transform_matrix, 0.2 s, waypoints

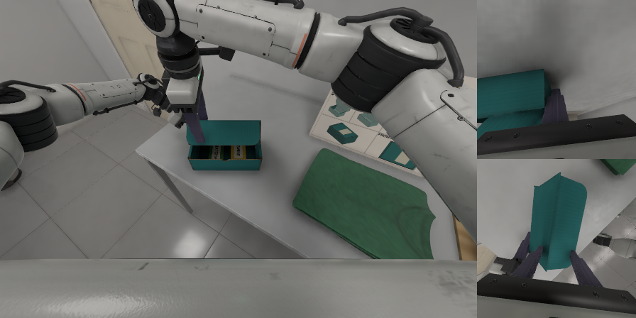R 478 104 179, 12 0 -99, -99 0 -12, 70. L 610 103 38, 0 -71 -71, 100 0 0, 0. Base. Head 0 54. Camera 143 0 491, 58 0 -81, 0 -100 0
right matrix: 0.005 -0.993 0.118 0.478 -1.000 -0.005 0.000 0.104 0.000 -0.118 -0.993 0.179; gripper: 0.070
left matrix: 0.002 1.000 -0.003 0.610 0.708 -0.004 -0.706 0.103 -0.706 -0.001 -0.708 0.038; gripper: 0.000
base: 0.000 0.000 0.000
head: 0.001 0.948

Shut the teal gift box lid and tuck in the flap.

right matrix: 0.004 -0.993 0.117 0.489 -1.000 -0.004 0.000 0.104 0.000 -0.117 -0.993 0.157
left matrix: -0.002 1.000 0.004 0.610 0.705 0.004 -0.709 0.104 -0.709 0.001 -0.705 0.038
base: 0.000 0.000 0.001
head: -0.001 0.948
